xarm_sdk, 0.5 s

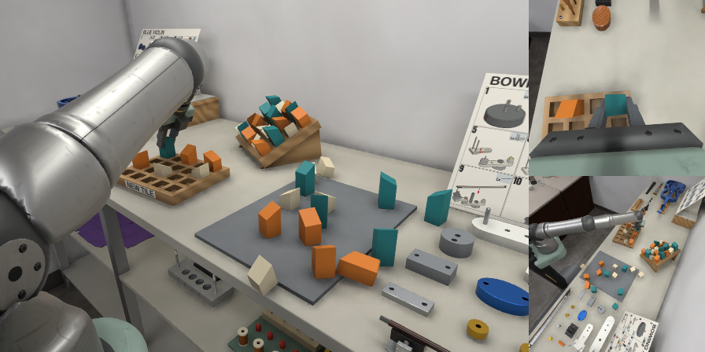R 788 -243 75, 44 25 -86, 51 -86 1, 31. Base. Camera -256 -128 406, 85 -34 -41, -38 -92 -4
arm.set_servo_cartesian([788.1, -243.1, 75.5, 179.2, -30.2, 31.3])
arm.set_gripper_position(239)
base.move(0.0, 0.0, 0.0)

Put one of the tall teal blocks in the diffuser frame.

arm.set_servo_cartesian([788.2, -243.5, 64.6, 179.1, -30.2, 31.3])
arm.set_gripper_position(164)
base.move(0.0, 0.1, 0.0)
